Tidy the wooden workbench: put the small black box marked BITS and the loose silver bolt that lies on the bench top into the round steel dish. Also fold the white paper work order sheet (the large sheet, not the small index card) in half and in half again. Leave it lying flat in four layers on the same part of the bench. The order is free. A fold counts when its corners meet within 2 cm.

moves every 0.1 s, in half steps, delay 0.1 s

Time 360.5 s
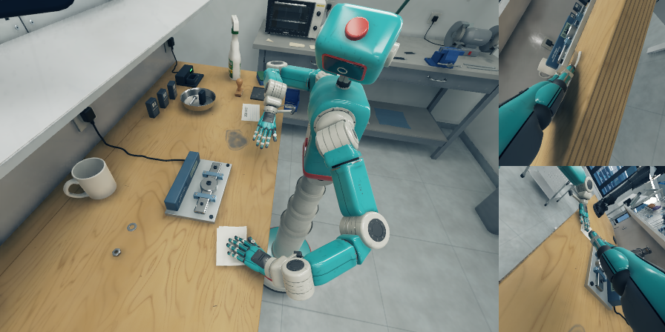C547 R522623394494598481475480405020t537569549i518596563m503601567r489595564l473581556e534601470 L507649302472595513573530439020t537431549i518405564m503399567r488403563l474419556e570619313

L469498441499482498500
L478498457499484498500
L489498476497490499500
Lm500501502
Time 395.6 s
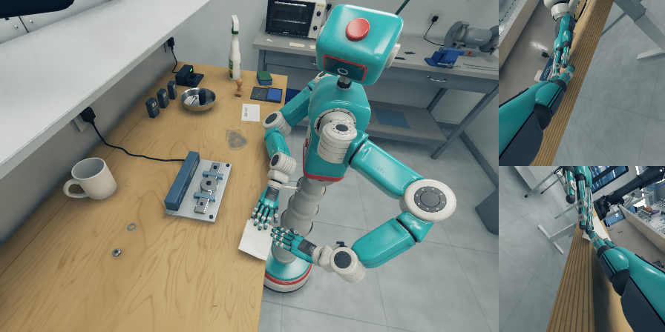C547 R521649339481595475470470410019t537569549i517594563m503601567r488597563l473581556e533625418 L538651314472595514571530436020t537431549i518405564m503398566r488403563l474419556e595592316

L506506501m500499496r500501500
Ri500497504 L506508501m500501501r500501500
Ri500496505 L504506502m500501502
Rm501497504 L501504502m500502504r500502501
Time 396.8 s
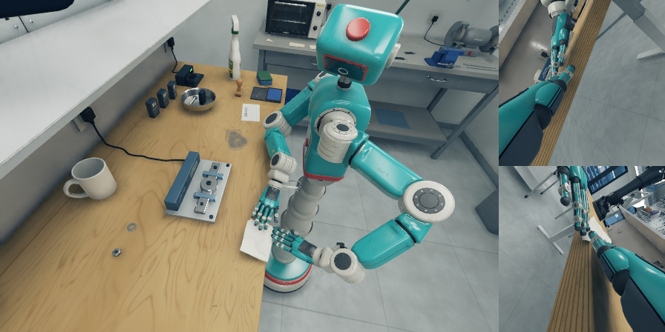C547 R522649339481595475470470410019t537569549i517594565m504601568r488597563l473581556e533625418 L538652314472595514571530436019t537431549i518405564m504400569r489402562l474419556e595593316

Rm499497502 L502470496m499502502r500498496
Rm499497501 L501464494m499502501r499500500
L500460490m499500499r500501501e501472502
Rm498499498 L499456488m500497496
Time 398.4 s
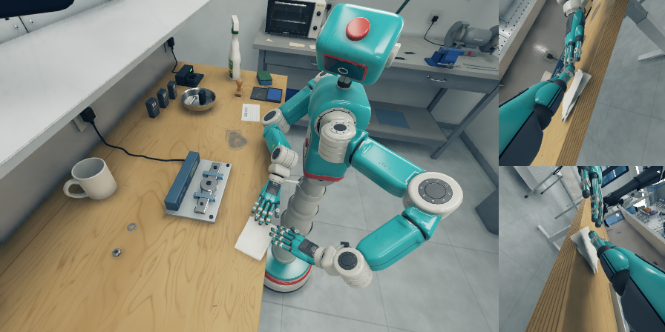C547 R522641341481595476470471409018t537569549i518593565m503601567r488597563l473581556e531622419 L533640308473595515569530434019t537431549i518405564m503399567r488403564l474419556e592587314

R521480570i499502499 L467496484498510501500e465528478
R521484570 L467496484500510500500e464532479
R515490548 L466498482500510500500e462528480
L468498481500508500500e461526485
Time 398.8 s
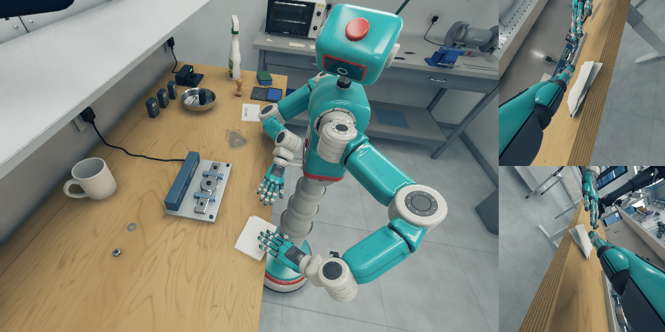C547 R525638353481595475470470409019t537569549i518595564m503601567r488597563l473581556e529624428 L527640305474595517564530429019t537431549i518405564m503399567r488403563l474419556e587591311

Ri500501499 L479498487
L493498497498502501500
hold
hold
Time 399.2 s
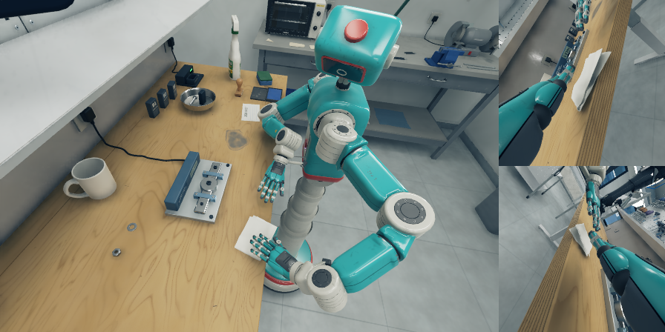C547 R525638354481595476469471409020t537569549i518596563m503601567r488597563l473581556e529624430 L523640303474595517562530427019t537431549i518405564m503399567r488403563l474419556e582595309

hold
L501498509494514499500
L500496514488526501500
L501496519486532500500
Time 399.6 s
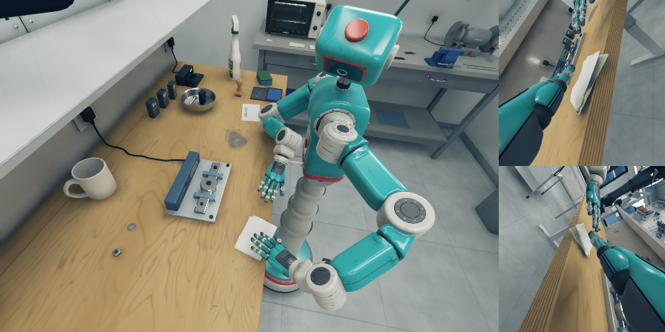C547 R525638354481595476469471409020t537569549i518596563m503601567r488597563l473581556e529624430 L523640304476596516557527422019t537431549i518405564m503399567r488403563l474419556e582595309

L501496519486534500500
L501496519486534500500
L501500516486532500500
L503508515488524501500
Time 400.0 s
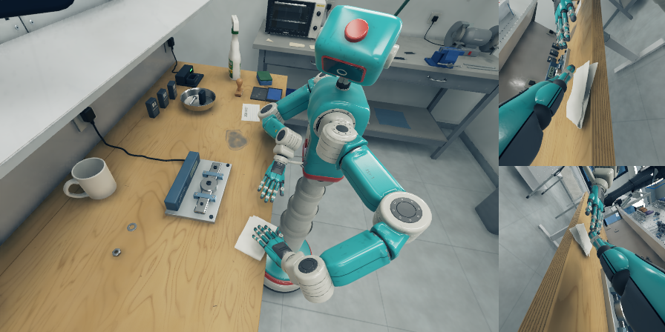C547 R525638354481595476469471409020t537569549i518596563m503601567r488597563l473581556e529624430 L522640307479597510534517407019t537431549i518405564m503399567r488403563l474419556e578593307

L502516513493514500500
L502524511
L503526505498502501500
L504524502
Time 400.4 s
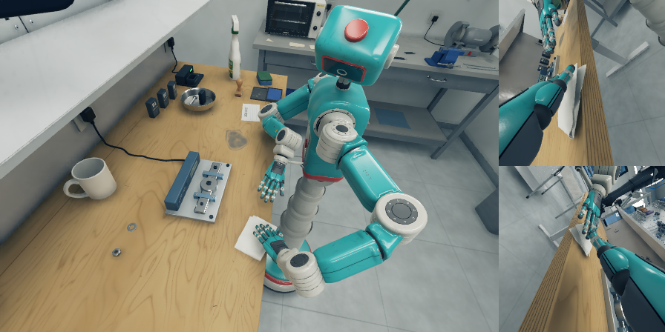C547 R525638354481595476469471409020t537569549i518596563m503601567r488597563l473581556e529624430 L522644309480598509527514405019t537431549i518405564m503399567r488403563l474419556e576594307

L504520502
L502510503
R500500500500502500500 L499502503
R488504493502510492500 L488500501500500500500i500501501
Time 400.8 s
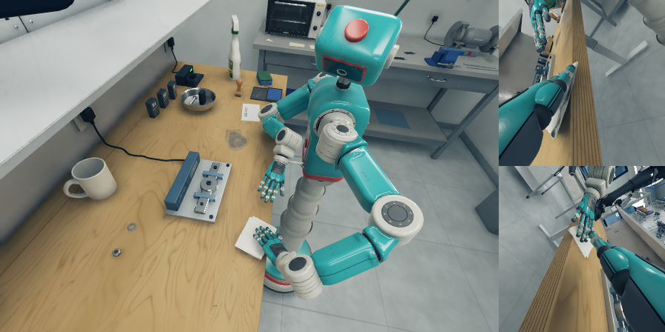C547 R525638354481595476469471410020t537569549i518596563m503601567r488597563l473581556e529624430 L522647309479597509527514405020t537431549i518404563m503398566r488403563l474419556e576595307

R473510485503520483500e496484476 L477500499
R469516483505522482500e490476475 L469500497m500501502
R473518485504518488500e494484477 L467500498i499502502
R480518489 L469498497
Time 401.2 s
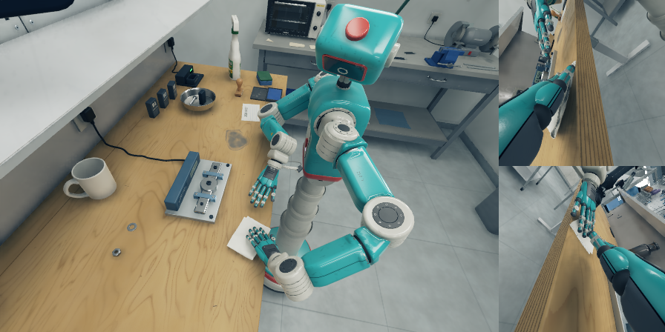C547 R519641350489597481454478414020t537569549i518596563m503601567r488597563l473581556e528621425 L516647308480597509527515405021t537431549i518404562m503397566r488403563l474419556e570595305

R488518493501502497500 L473498499
R496512498 L484498501m499502503
R500504500500500500500 Li500502502
hold
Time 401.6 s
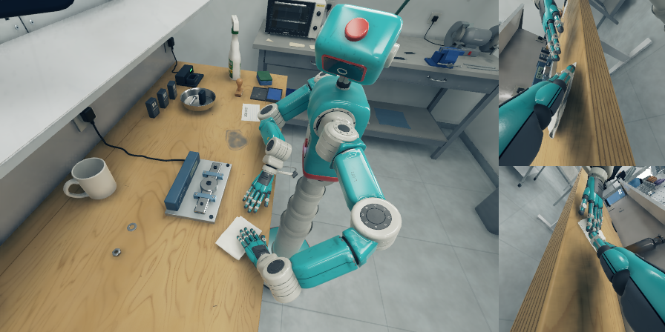C547 R517644349490598481453479415020t537569549i518596563m503601567r488597563l473581556e529622424 L512647308479597509527515405020t537431549i517405563m503398567r488403563l474419556e566595305

Li500502502
Li500502502
R498498497502500499500
R492498484507500495500 Lm500502501
R488502479509500496500 Lm500502501
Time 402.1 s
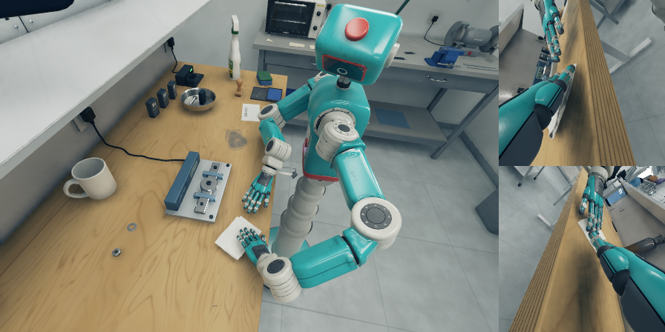C547 R516644347491598483452481414020t537569549i518596563m503601567r488597563l473581556e528620422 L512647308479597509527515405020t537431549i517406564m503398567r488403563l474419556e566595305

R491510487506500498500 Li501501502m500502500
R497516495
R500518500500500500500
R504512502 Lm500501500
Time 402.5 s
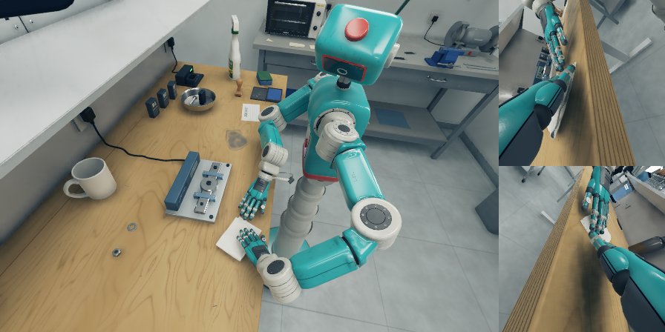C547 R515647345492599486452484414020t537569549i518596563m503601567r488597563l473581556e529620420 L512647307479597509527515405020t537431549i517405564m503399567r488403563l474419556e566595305

R504506502 Lm500502501
Rm501498503
Rm501497504 Li501502502m500501502
Rm501496505 Lm500500501
Rm502495506
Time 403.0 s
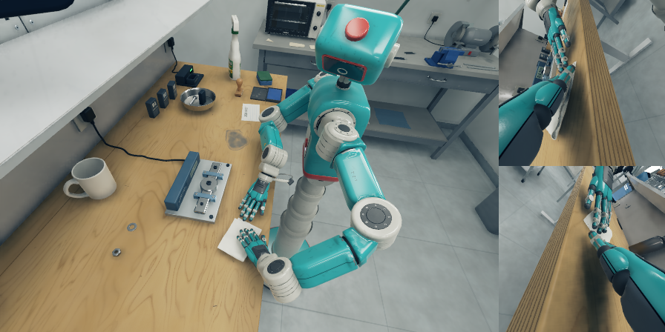C547 R515648345492599486452483414021t537569549i518596563m502604564r488597563l473581556e529621419 L512647307479597509527515405019t537431549i517405564m502400567r488403563l474419556e566595305

Rm502495506 Lm501501502
Rm502495507 Lm501502503
Rm502494507 L501502502
Rm502494507 Lm501501502
L506502501
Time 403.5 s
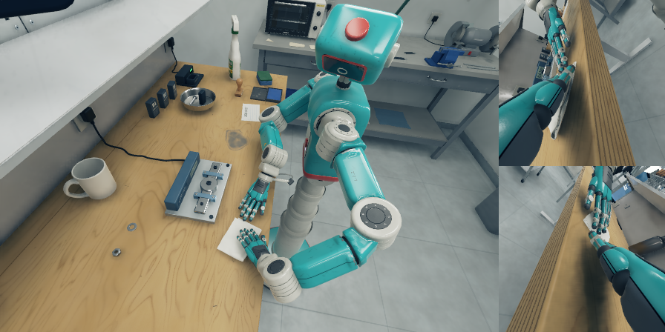C547 R515648345492599485452483414021t537569549i518596563m502603565r488597563l473581556e529621419 L512647307479597509528515405019t537431549i518405564m502399567r488403563l474419556e565595305

Rm503493508 L508502502m501501501
R502502503 L511502502
Rm503492508 L511502502i502503503
Lm503501502
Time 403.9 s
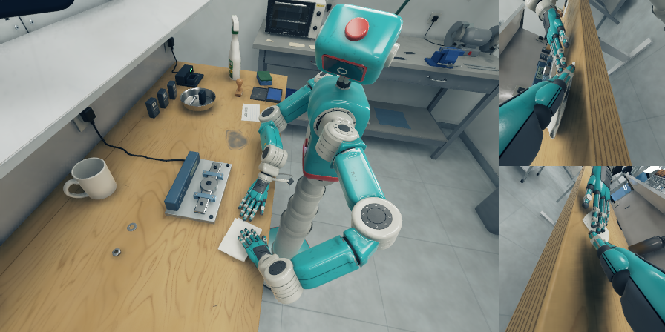C547 R515648345492599485452483414021t537569549i518596563m503603565r488597563l473581556e529621420 L513647307479597509528515405020t537431549i517404563m501399567r488403563l474419556e567595305

L507500503i502504504
Rm501491509 Lm504502503
Rm501490510 Li502504505
Lm505502502
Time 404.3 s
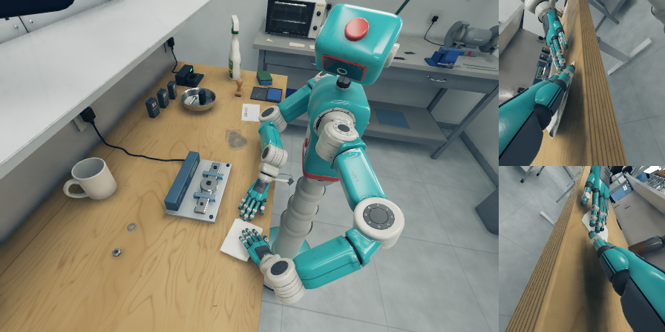C547 R515648345491599485452483414021t537569549i518596563m504603565r488597563l473581556e529621420 L514647307479597509528515405020t537431549i517405563m501398567r488403563l474419556e567595305

Li502504505
Rm500489510 Lm505502502
Rm500489511 Lm505502503
L504500502i501505505
Rm500489511 L504490502
Rm500488511 L501482502m503502502
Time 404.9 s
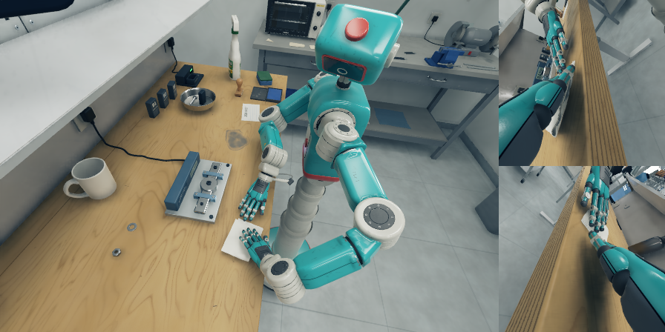C547 R515647345491598485452483414021t537569549i518596563m503603566r488597563l473581556e529621420 L514647307479597509528515405020t537431549i518405564m505398567r488403563l474419556e568595305

Rm500488512 L493480505m500500499
Rm500487512 L486484507i499499499m497498498
L484494508i499497497m496499498
Rm500487512 L486506507i499497496
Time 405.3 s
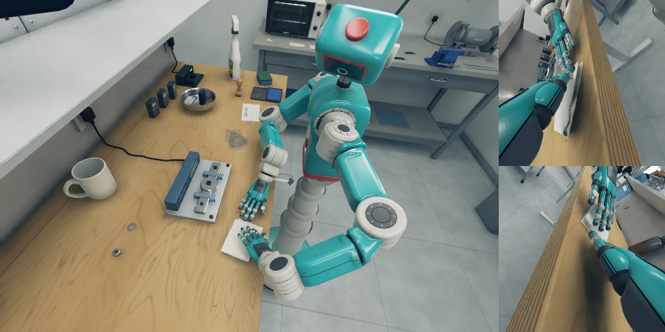C547 R515647345491598485452483414021t537569549i518596563m503602566r488597563l473581556e529621420 L512644308480597509527514405017t537431549i519409568m506399568r488403563l474419556e567594305

L492516506i499498497
R505502504m500487512 L498520504
R506494505m500486512 L501514502i500499500
R506484508 Li500500501
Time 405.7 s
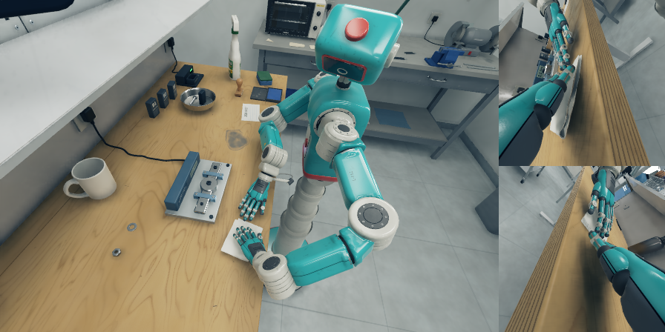C547 R515647345491598485452483414020t537569549i518596563m503601567r488597563l473581556e529620420 L509647308479597509527514405020t537431549i517405563m503398566r488403563l474419556e564595305

R505476511 Li500501502m500501502
R508476512m500493506 Li500502503
R507484510m500500501 Lm501502503
R502492506503500501500m500507495 L505500504i500503503
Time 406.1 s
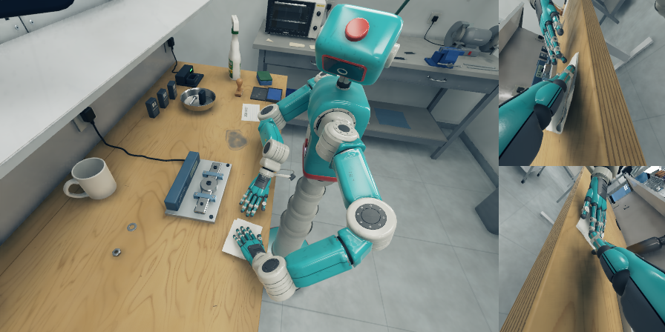C547 R516643347492599486452484414014t537569549i518596563m503589578r488597563l473581556e528619421 L509647308479597509527515405021t537431549i517403562m503397565r488403563l474419556e564595305

R489494502506502505500m500508493 L514500503m501503503
R478494500512504511500m500507494 L523500499i501503503m501503504
R472494502516504513500m500505495 L529500497i501503504
R472496502516502513500m500504496 L529500497i502504504
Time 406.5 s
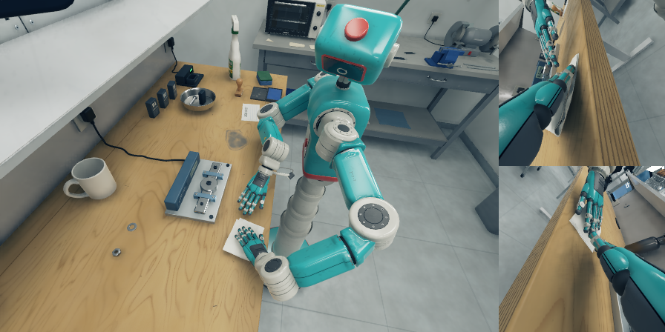C547 R512642347487599492451487414019t537569549i518596563m503598571r488597563l473581556e527616418 L512647308479597509528515405021t537431549i517404562m502397566r488403563l474419556e567595305

R477500501512502511500m500501499 L519500499
R480506499508502509500m499500500 L510500500i502504504m502504504
R487514495506502505500m500500499 Li502504504
R493518493
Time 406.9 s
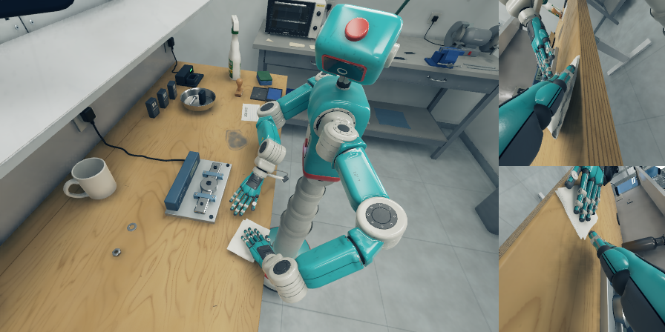C547 R507643347480598501451491413019t537569549i518596563m503599570r488597563l473581556e527614415 L515647308479597509528515405020t537431549i517405563m503398567r488403563l474419556e568595305

R499512496m500502498 Li502504504
Rm500502498 Li502504505
hold
Rm500501499
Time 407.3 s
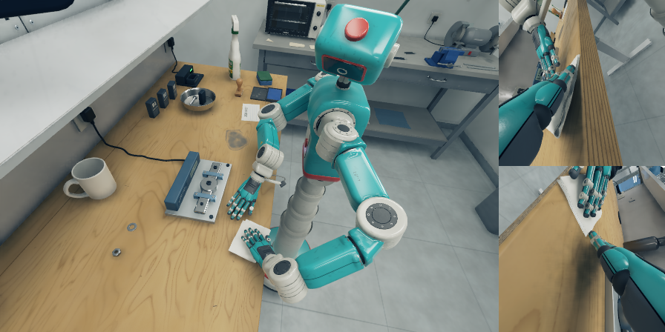C547 R506645346479598502451491413020t537569549i518596563m503601568r488597563l473581556e528614414 L515647308479597509528515405020t537431549i517405563m503398567r488403563l474419556e568595305

Rm500501498 Lm501504504
R501500502498494501500
R496502501501482504500m500501498 Li502505505
R491504501500474507500m500500499
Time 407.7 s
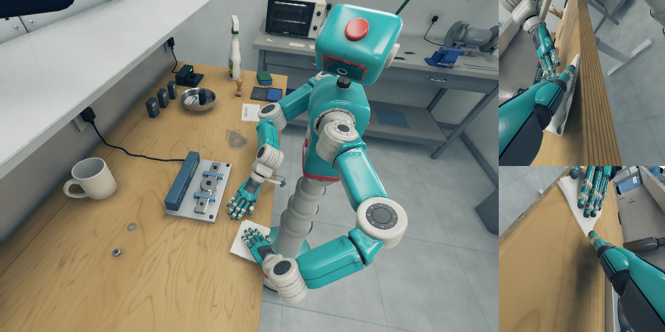C547 R506645346479598501454491412020t537569549i518596563m503601567r488597563l473581556e527614415 L515647307479597510528515405020t537431549i518405563m503399567r488403563l474419556e568595305

R494504502499476506500
R500504500499482503500m500500501
R506502498m500500501 L504502502
R511500498
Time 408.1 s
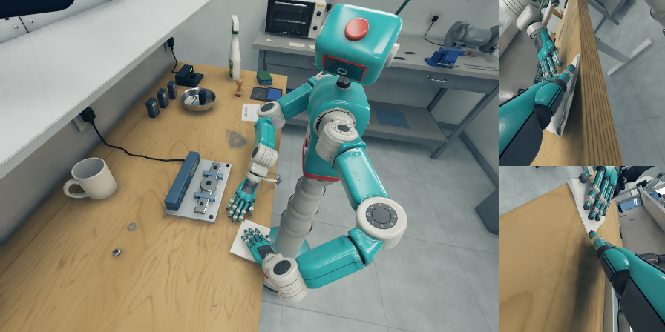C547 R504646345476597497468490406020t537569549i518596563m503602567r488597563l473581556e527614416 L515647308479597510528515405020t537431549i518405564m503399567r488403563l474419556e568595305

R513498498
R513498498 Li502505505
R513500498
R512500499
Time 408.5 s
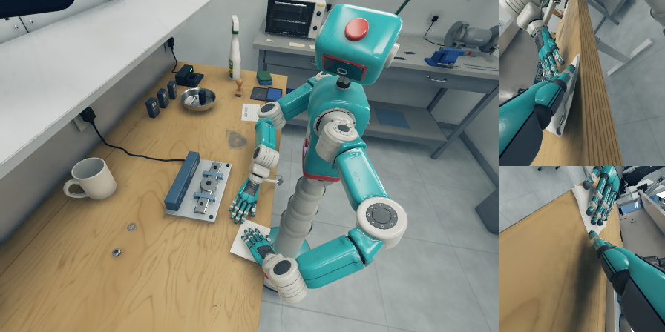C547 R506646344476597497468489406020t537569549i517596563m503601567r488597563l473581556e527614415 L515647308479597510528515405020t537431549i518405564m503399567r488403563l474419556e568595305

hold
Lm502503504
Ri501499500m501500500
hold
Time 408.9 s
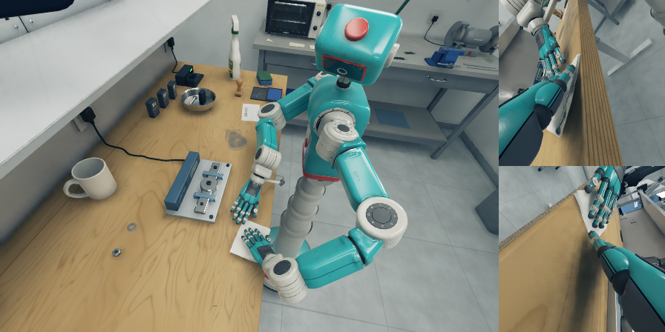C547 R507646344476597497468489406020t537569549i517596563m503602567r488597563l473581556e527615415 L515647308479597510528515405020t537431549i518405564m503399567r488403563l474419556e568595305

Ri502498501
Ri501498502
Li502505506
R501496504502498506500i501497503
R498494504502494513500i501498503 L504504502m501504504
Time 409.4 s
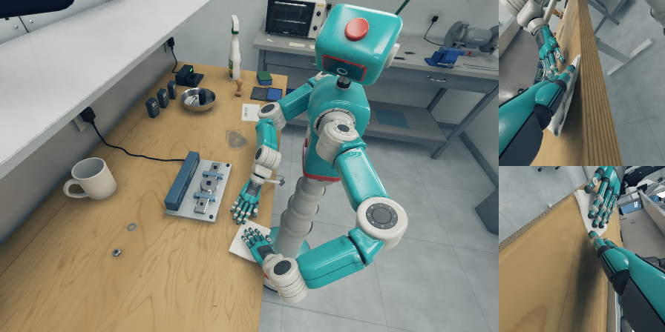C547 R507646344475597497468489406020t537569549i518595563m503602567r488597563l473581556e527614416 L515647308479597510528516405020t537431549i518405564m503398567r488403563l474419556e568595305

R496496505i501498503
R497500507501498504500i500499501m499500500
R499504506i499501499 Li502506505
R502508503
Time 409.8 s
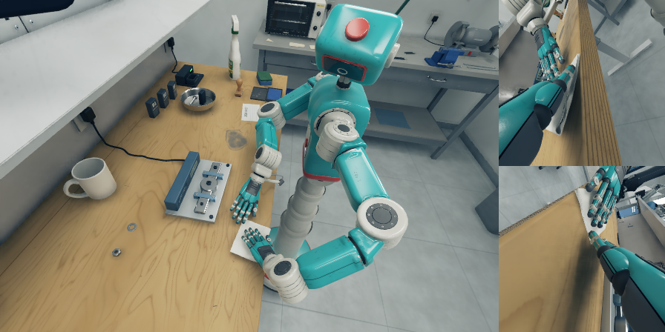C547 R506646345470595497471488405019t537569549i519594564m503602567r488597563l473581556e527614416 L515647308479597510528516405020t537431549i518405564m503399567r488403563l474419556e568595305

Ri498500501
R501504502i499499501
R503502501i499498502 Li502505505
R506500498
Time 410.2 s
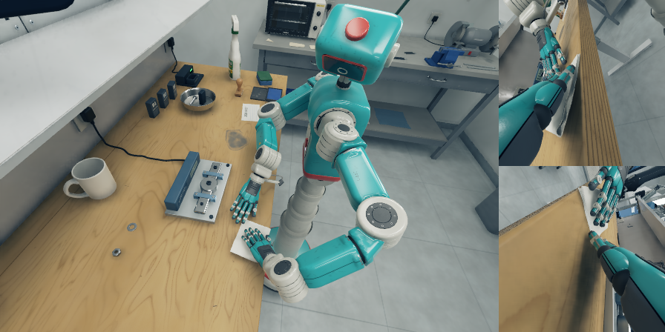C547 R506647345470595497472488405021t537569549i518596562m502602566r488597563l473581556e527615416 L515647308479597510528516405020t537431549i518405563m503399567r488403563l474419556e568595305

R507500500i500496504m501499501
R509502499i501496504
R509502499i502499501
R509500499i502496504
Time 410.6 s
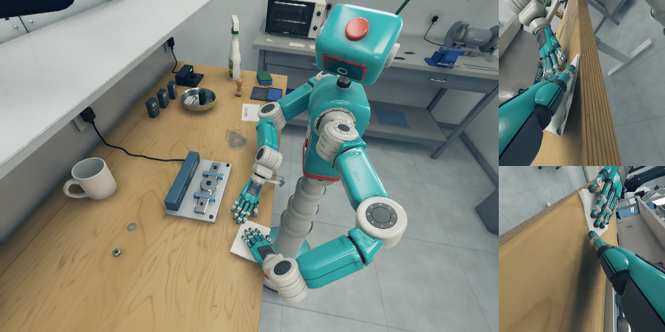C547 R507647344470595497471487405020t537569549i514595564m503601567r488597563l473581556e527615416 L515647308479597510528516405020t537431549i518405563m503399567r488403563l474419556e568595305

Ri503499500 Li502506506
Ri504499500
Ri505500499
Ri508499499 Lm501504504
Ri506499499
Ri509499499
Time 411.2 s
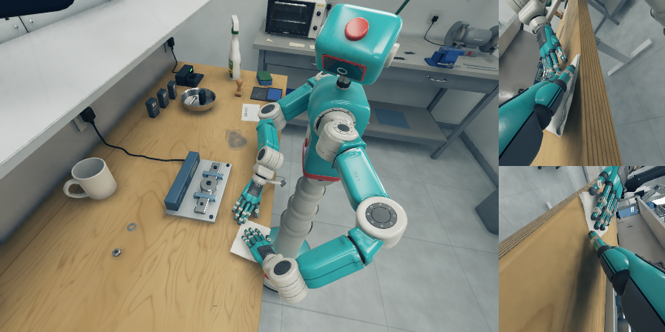C547 R507647344470595497471488405020t537569549i514595564m503601567r488597563l473581556e527615416 L515647308479597510527516405020t537431549i518405563m503399567r488403563l474419556e568595305

Ri507498501 Li502506507
Ri508500498
Ri507497501
Ri507497502
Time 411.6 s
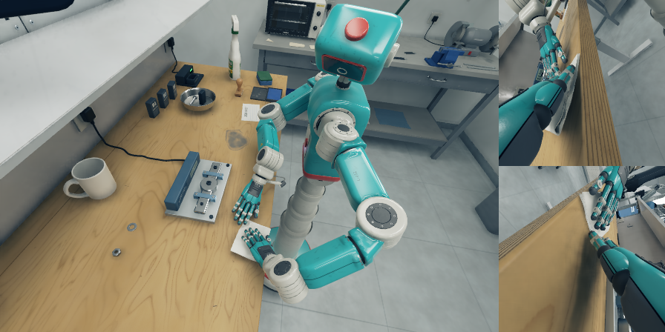C547 R507647344470595497471488405020t537569549i518595561m503602567r488597563l473581556e527615416 L515647308479597510527516405020t537431549i518405564m503399567r488403563l474419556e568595305

Ri505498502 Li502506506m500504504
Ri504497504
Rm500499501
R506500501i503497505 Li502506506
R507502500i503496505e499494496
R510502500i503496505e499494496 Li502507506
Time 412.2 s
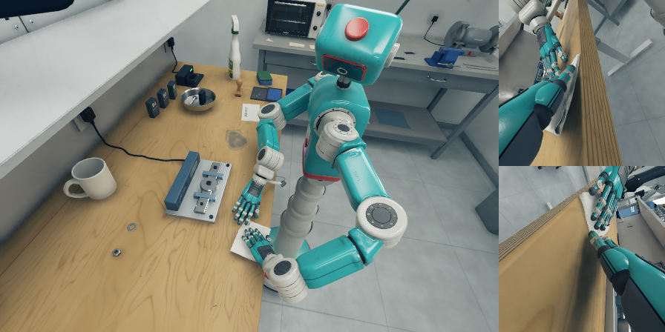C547 R508647344470595497471487405020t537569549i518596562m503601567r488597563l473581556e527615416 L515647308479597510527516405020t537431549i518405564m503399567r488403563l474419556e568595305

Ri503496505
R509502499i504496505
R509500499i504495506 Lm500503504
Ri505495506
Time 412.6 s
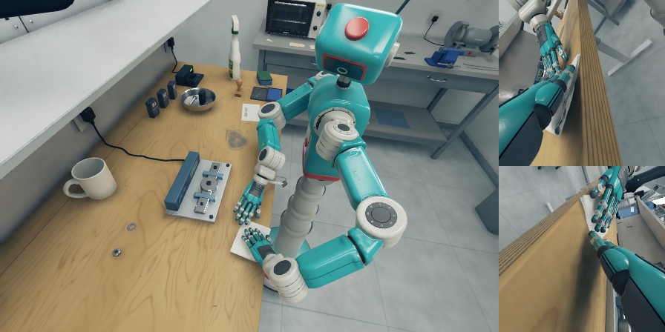C547 R508647344470595497471487405020t537569549i516596563m503601567r488597563l473581556e527615415 L515647308479597510527516405019t537431549i518405564m503399567r488403563l474419556e568595305

R506502501
Ri506495505
Ri507496504m500501500 Li502506507
hold
Ri508495504
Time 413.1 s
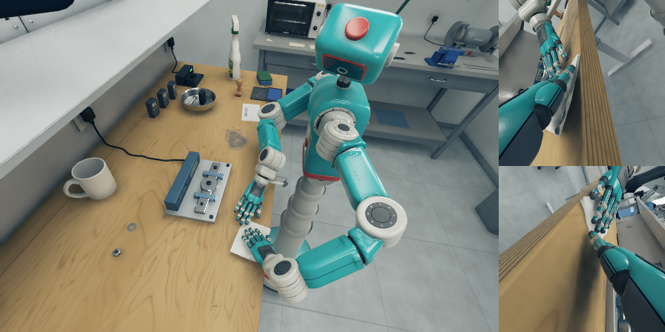C547 R509646344470595496471487405020t537569549i516595563m503602567r488597563l473581556e527615415 L515647308479597510527516405020t537431549i518405564m503399567r488403563l474419556e568595305

Li502507507
Ri508495505m500500499
R504500502i508494505m500499500 Li502506506
R502492503i509494506m500499500 Li502507506
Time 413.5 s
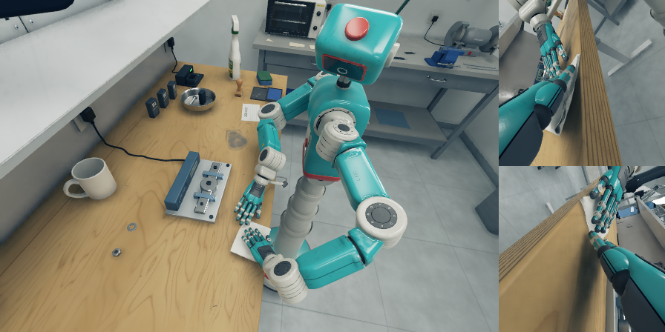C547 R508646344470595497471487405020t537569549i517595563m503601567r488597563l473581556e527615415 L515647308479597510527516405020t537431549i518405564m503399567r488403563l474419556e568595305

R502484503m500501500
R505478507m500501500
R512474511499502498500i502497502 L503500501i502507507
R531478517492508496500i501500500 L503488501
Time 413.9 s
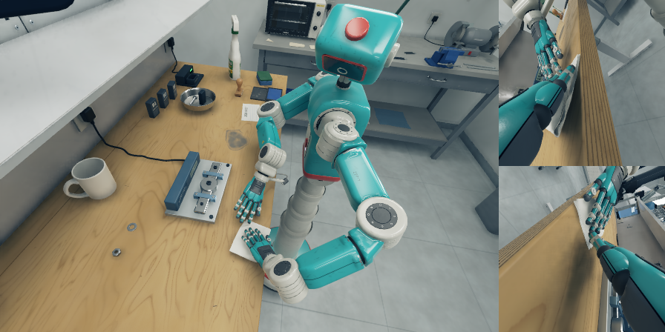C547 R509642345470595497470488405017t537569549i524590569m503602567r488597563l473581556e526613416 L515647308479597510527516405020t537431549i518406564m503399567r488403563l474419556e568595305

R552484523486514493500i497504497 L502476499
R563488525483518490500i496505496 L500468493m500501501
R564488527483518490500i495503497 L501466487i499498498m500498497
R564488527483518490500i496502497 L500466483i498495495
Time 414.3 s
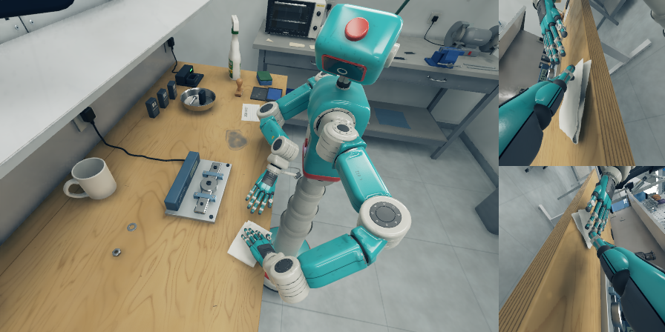C547 R521640349476596489459480411019t537569549i521594565m503601567r488597563l473581556e528619421 L515642306479597509527514405015t537431549i519411570m503401570r488403563l474419556e569594305

R555490523484516491500 L499468484i498494494m500497497
R533494514491510494500i498501499
L502492499
hold
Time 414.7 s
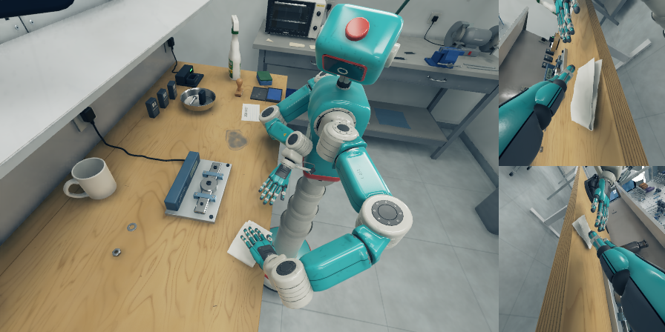C547 R528638352479596484451476416020t537569549i518595563m503601567r488597563l473581556e530622423 L514637303479597509527514405020t537431549i518406564m503398567r488403563l474419556e568593305

Lm500499499
L502500503
L511508505503492501500
L521518505508480502500
L522526504510480500500
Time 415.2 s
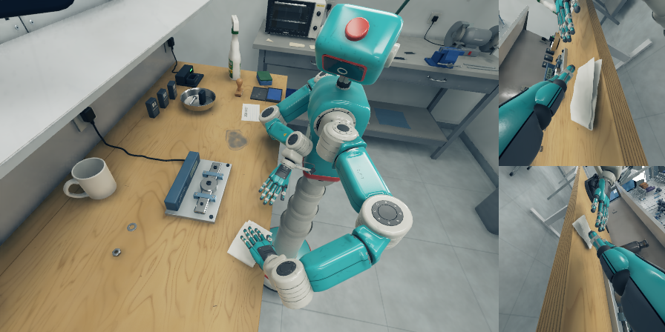C547 R528638352479597484451476416020t537569549i518595564m503601567r488597563l473581556e530622423 L515639303479597509531516406020t537431549i518405564m503398566r488403563l474419556e571593305

L515528504506486501500
L507526503
L504522502500498500500
L504520502
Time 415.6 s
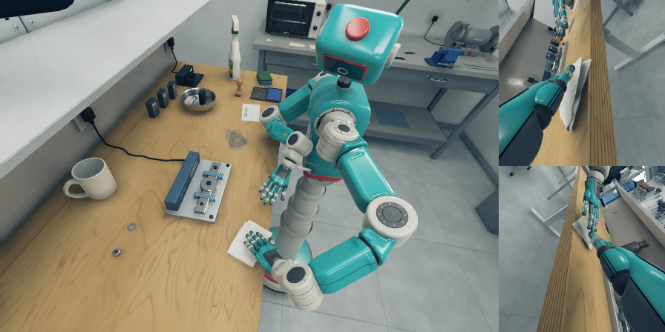C547 R528638352479597484451476416020t537569549i518595564m503601567r488597563l473581556e530622423 L517645304478597511539519410020t537431549i517405564m503398566r488403563l474419556e572595306

L504518502
L502512503
L501504502
L493500493500494500500
